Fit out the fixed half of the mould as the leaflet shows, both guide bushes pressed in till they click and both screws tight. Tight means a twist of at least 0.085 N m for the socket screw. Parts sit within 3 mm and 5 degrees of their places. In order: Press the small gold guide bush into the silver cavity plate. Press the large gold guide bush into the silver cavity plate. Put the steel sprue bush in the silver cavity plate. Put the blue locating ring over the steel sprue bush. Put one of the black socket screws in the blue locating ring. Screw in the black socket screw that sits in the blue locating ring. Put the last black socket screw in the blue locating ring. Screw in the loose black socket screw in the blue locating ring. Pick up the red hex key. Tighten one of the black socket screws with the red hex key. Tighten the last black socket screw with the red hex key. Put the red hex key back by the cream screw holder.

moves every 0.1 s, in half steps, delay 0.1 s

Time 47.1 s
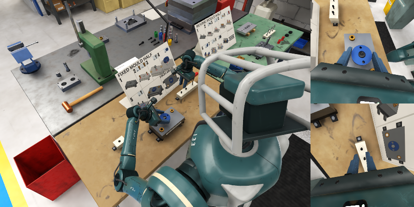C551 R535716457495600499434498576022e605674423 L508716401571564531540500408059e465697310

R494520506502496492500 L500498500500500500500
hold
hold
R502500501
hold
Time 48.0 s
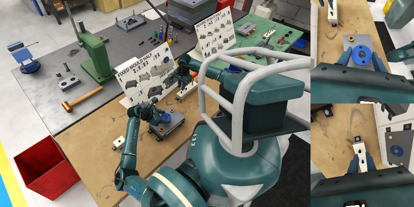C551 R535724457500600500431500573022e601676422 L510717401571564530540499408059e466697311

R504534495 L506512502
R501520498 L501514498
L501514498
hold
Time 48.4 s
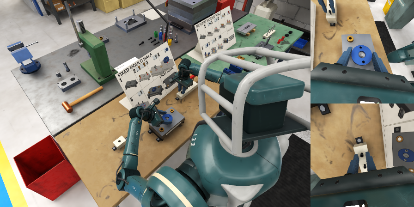C551 R535729457500600500432500573022e602677421 L511720401570564531540500408059e467698311

L500502500
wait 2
R501500498500500500485 L500504500
L500510500
R500500500 L500508500
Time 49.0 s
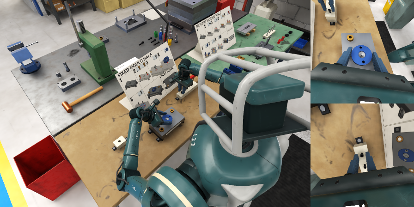C551 R535729456500600500431500573014e602677421 L511721401571564531540499408059e467698311

hold
hold
R500500500500500500496
R500492500
R500482500
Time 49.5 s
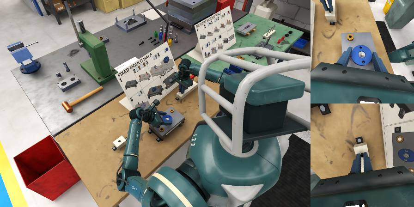C551 R535729456500600500431500573009e602677421 L511721401571564531540500408059e467698311

R500470500
R500464500
R499474502
hold
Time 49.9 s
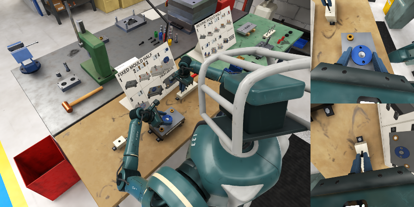C551 R535722456500600500431500573009e602675423 L511721401571564531540500408059e467698311

hold
hold
R493494483500490500500 L500504500499498502514
R485484466500478500500 L500500500
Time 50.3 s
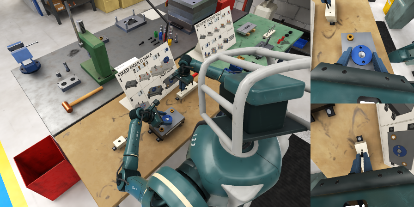C551 R535722456500600500431500572009e602675423 L511721402571564531540500408060e467698311

R480478452501468498500e496504499 L500496500500500500500
R478476445501464498500e492506498 L498494499
R475478440498462499500 L492484493
R473478439498462499500e492490506 L483472486
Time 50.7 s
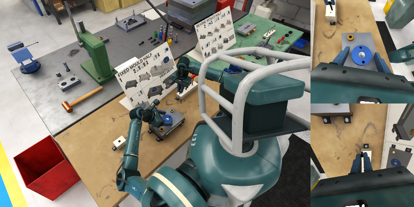C551 R531717446500600501416500554009e602676422 L511721401570564531541500409073e467698310

R474480437498462499500e491482510 L472468470e481500475
R475484440500462500500e489486509 L461470450e473504458
R473488439500462500500e487486508 L452476433e467504439
R472490437498462499500e481486509 L445478422e464502428
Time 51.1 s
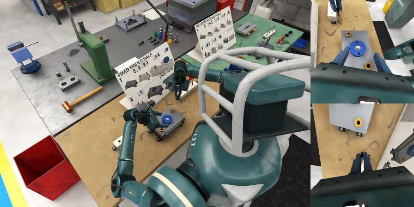C551 R526713432500600501404500528009e600673424 L504714393570564531541500409073e463698305

R472492437498462499500e477488507 L442482417
R474494437498462499500e477488507 L445482416
R474498437500462500500e473492506 L445482416
R474500437500462500500 L444482417
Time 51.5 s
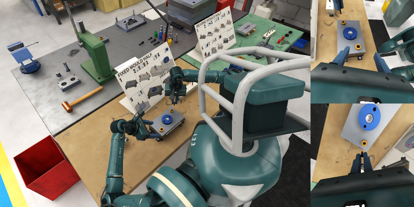C551 R519712417500600500400500496009e593670426 L491709373570564532541500409073e454697284

R474502437498464499500 L447482421
R476504442498466499500e468492502 L451482428
R481504454500472500500e474486504 L462488442
R487502469500474500500 L473492460
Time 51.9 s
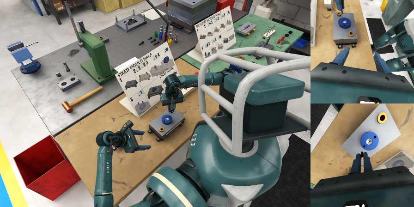C551 R515712406501600500404501473009e588670426 L481706359570564532541500409073e450694272

R493502483498454499500 L486496479
R497502495498428499500
R500500500500416500500 L500500500
R499498502500418500500
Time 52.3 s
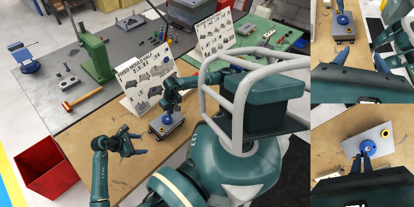C551 R514712403501600500422500437009e585668426 L479705355570564531541500409073e449692266

R500500500500448500500
hold
hold
hold
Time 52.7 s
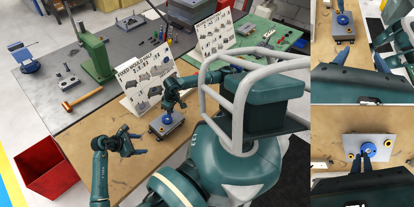C551 R514712403500600500445500416009e585666427 L479705355570564531541500409073e449692266

R499506502
R499512504
R499516504
R499514502
R500512500
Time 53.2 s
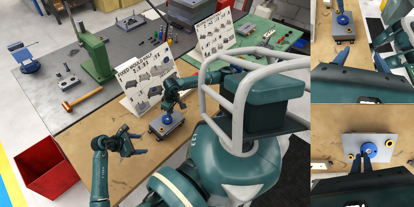C551 R514715403500600500445500416009e585667427 L479705355570564531541500409073e449692267

R500512500
hold
hold
hold
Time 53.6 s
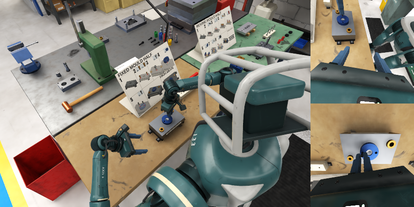C551 R514717403500600500445500416009e585668426 L479705355570564531541500409073e449692267

R500506500
R500512500
R500516500
R500514500500506500500
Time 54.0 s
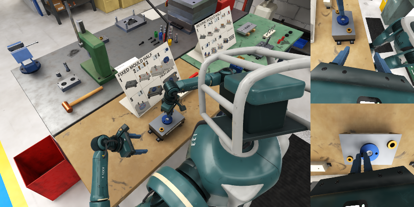C551 R513719403500600500445500416009e585669426 L479705355570564531541500409073e449692266

R502508501500542500500
R501506503500582500500
R502506501500602500500
R500506500500606500500
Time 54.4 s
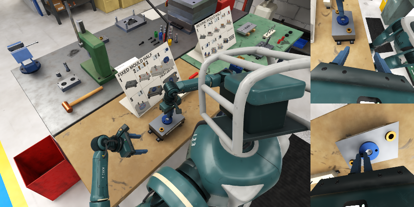C551 R513719403500600500417500444009e586670426 L479705355570564531541500409073e449692266

R500506500500606500500
R500506500499606502500
R500506500501606503500e502530486
R500506500502606501500
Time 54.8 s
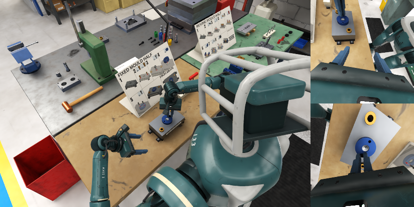C551 R514719403500600500404500528009e586675423 L479705355570564531541500409073e449692267

R498506499499606502500e500514494
R497506501499606502500e501502498
R497506501499606502500
R497506501499608502500e502500501
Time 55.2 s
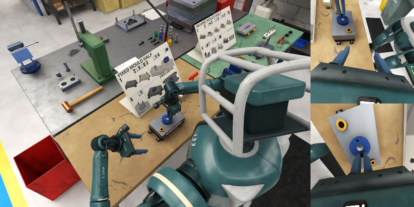C551 R514719403501600500451500587009e586678422 L479705355570564531541500409073e449692267

R497506501501608503500
R497506503501606503500e500500500
R497506503501606503500e500498500
R497504503499608502500
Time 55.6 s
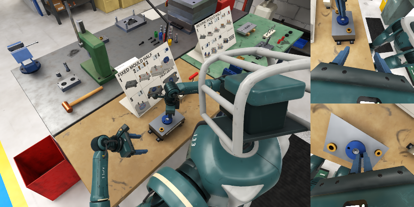C551 R514719403500600500526500596009e586677422 L479705355570564531541500409073e449692267

R497504503499608502500e500498500
R499504504502606501500
R498504506502606501500e500500500
R498504506502608501500e502500501
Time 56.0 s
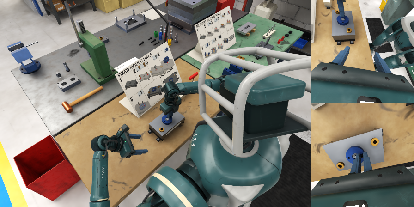C551 R514719402500600500587500550009e586678422 L479705355570564531541500409073e449692266

R498504506501608503500e502500501
R500504506501606503500e502498501
R500504506502606501500
R501504504500606500500
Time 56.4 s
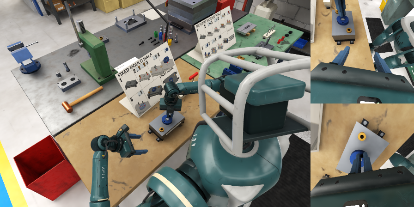C551 R514719402500600500599500484009e586677422 L479705355570564531541500409073e449692266

R501504504500608500500
R501504504502600501500
R503500505502564501500
R503496505
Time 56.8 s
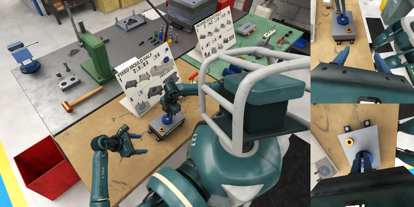C551 R513719403500600500562500421009e585682419 L479705355570564531541500409073e449692267

R503494505
R503494505501502498500
hold
hold
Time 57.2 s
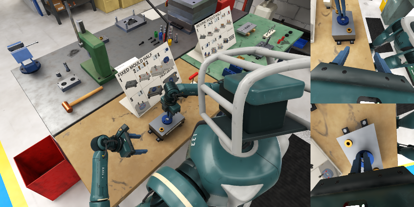C551 R513719403500600499560499420009e585682419 L479705355570564531541500409073e449692267

R501494504502456501515
R501494504502412501507
R501496503501394498500
R502500501501392498500
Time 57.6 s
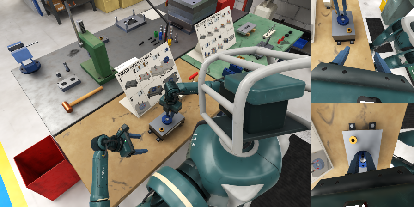C551 R514719403500600500591500460016e586679421 L479705355570564531541500409073e449692267

R500500500500392500500
R500500500500392500500
R500500500501392498500
R500500500501392498500
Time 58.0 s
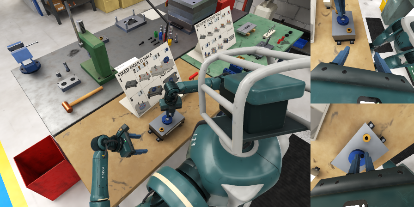C551 R514719403500600500593500538016e586674424 L479705355570564531541500409073e449692267

R500500500500392500500
R500500500500392500500
R500500500500392500500
R500500500501394498500
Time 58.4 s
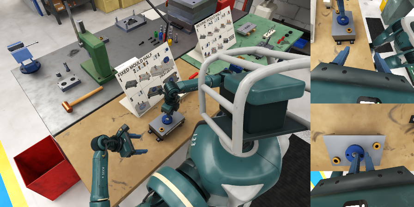C551 R514719403500600500537500593016e586670426 L479705355570564531541500409073e449692266

R500500500501392498500
R500500500499392497500
R499500502498392499500
R500500500500392500500
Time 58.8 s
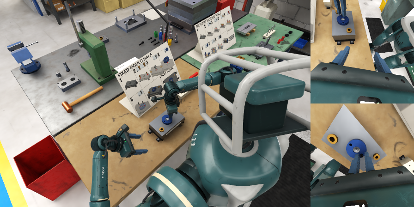C551 R514719403500600500459500591016e586666427 L479705355570564531541500409073e449692266

R500500500500392500500
R498500499500392500500
R500500500501392498500
R500500500501394498500
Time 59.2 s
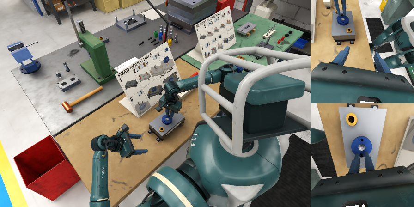C551 R514719403500600500410500544016e586664428 L479705355570564531541500409073e449692267

R500500500500392500500
R500500500500392500500
R500500500501392498500
R500500500501392498500
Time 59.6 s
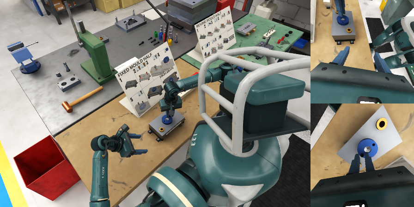C551 R514719403500600500406500466016e585661429 L479705355570564531541500409073e449692267

R500500500501392498500
R500500500501392498500
R500500500501392498500
R500500500500400500500
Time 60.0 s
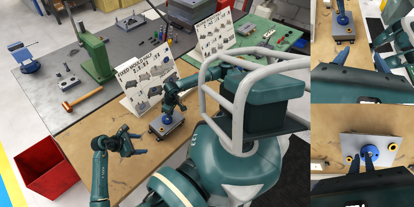C551 R514719403500600501469501405016e584657429 L479705355570564531541500409073e449692267

R500500500498438499500
R500500500500478500500
R500500500500496500500
R500500500
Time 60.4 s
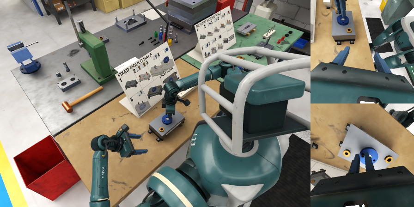C551 R514719403500600500496500400016e584657430 L479705355570564531541500409073e449692267

hold
R500500500500508500491
R500500500500546500500
R500500500500584500500
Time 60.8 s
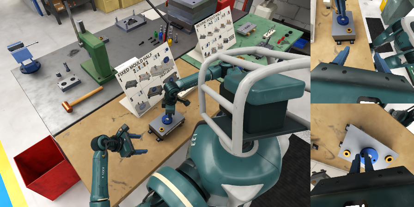C551 R514719403500600500483500401010e584657430 L479705355570564531541500409073e449692266

R499500504500604500500e500502500
R499500504502610501500
R499500504502610501497
R501500503499608502500
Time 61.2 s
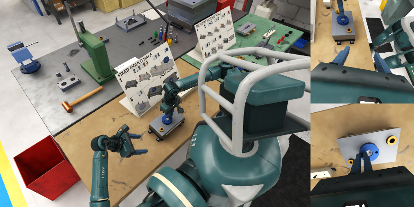C551 R514719403501600500418501442009e584659429 L479705355570564531541500409073e449692267

R499500502499608502497
R499500502502610501497
R499500502502608501497
R499500502499608502497
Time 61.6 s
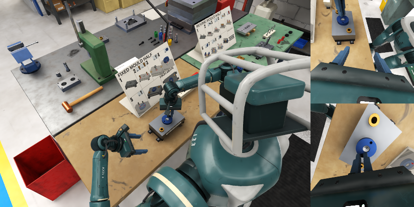C551 R514719403501600500400501509009e585661429 L479705355570564531541500409073e449692267

R499500502499608502497
R499502502502608501497
R499502502502608501497
R499502502501608503497
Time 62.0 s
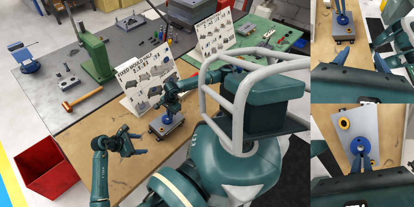C551 R514719403501600500437500577009e585664428 L479705355570564531541500409073e449692267

R499502502501608503497
R499502504499608502497
R499502504500608500497
R499502504502608501497
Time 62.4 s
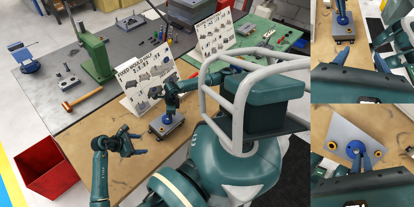C551 R514719403500600499521501598009e586669426 L479705355570564531541500409073e449692267

R499502504502608501500
R499502504502608501500
R499502504502608501500
R498502506502608501500
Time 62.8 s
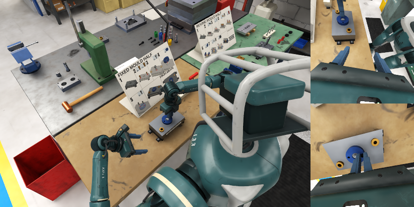C551 R514719402500600500585500553009e586673424 L479705355570564531541500409073e449692267

R500502506502608501500
R501502504502608501500
R501502504502608501500
R501502504502608501500
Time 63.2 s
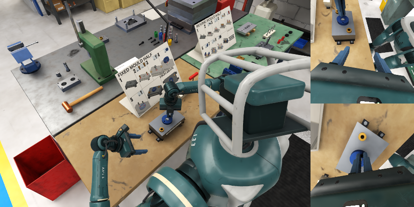C551 R514719403500600500599500486008e586676423 L479705355570564531541500409073e449692267

R501502504502608501500
R501502504502602501500
R501502504502564501500
hold
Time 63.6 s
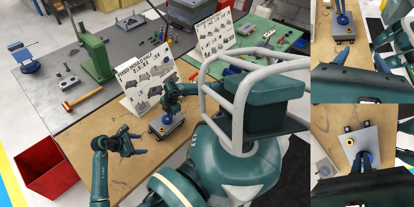C551 R514719403500600500561500421008e585682419 L479705355570564531541500409073e449692267

R501502504500504500500
hold
hold
R501502504503454499507
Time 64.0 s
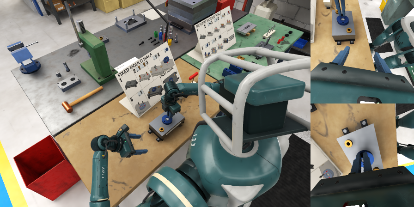C551 R514719403500600499559499419008e585682419 L479705355570564531541500409073e449692267

R501502504503410499500
R500502500500392500500
R501500498500390500500
R501500498500392500500
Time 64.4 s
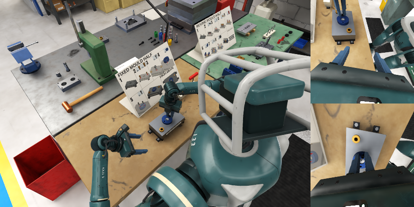C551 R514719403500600500595500469015e586679421 L479705355570564531541500409073e449692267

R500500500501392498500
R500500500501392498500
R500500500500392500500
R500500500498392499500
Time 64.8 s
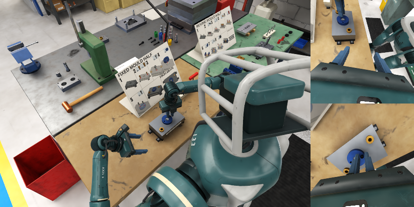C551 R514719403500600500588500547015e586674424 L479705355570564531541500409073e449692267

R500498500501392498500
R500498500500392500500
R500500500500392500500
R500500500500392500500
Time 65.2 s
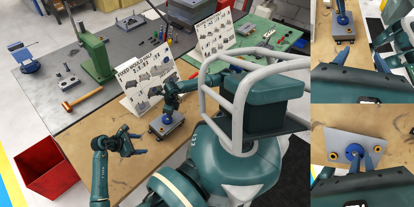C551 R514719403500600500518500598015e586669426 L479705355570564531541500409073e449692267

R500500500501392498500
R498500499501392498500
R498500499499392497500
R500500500498392499500
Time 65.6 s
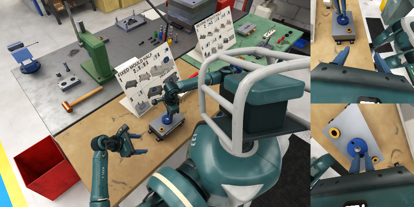C551 R514719403501600500442500581015e585665427 L479705355570564531541500409073e449692267

R500500500500392500500
R500500500500392500500
R500500500500392500500
R500500500501392498500
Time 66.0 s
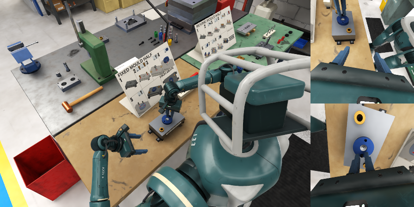C551 R514719403500600500401500514015e585662428 L479705355570564531541500409073e449692267

R500500500501392498500
R500498500500392500500
R500500500500392500500
R500500500501392498500
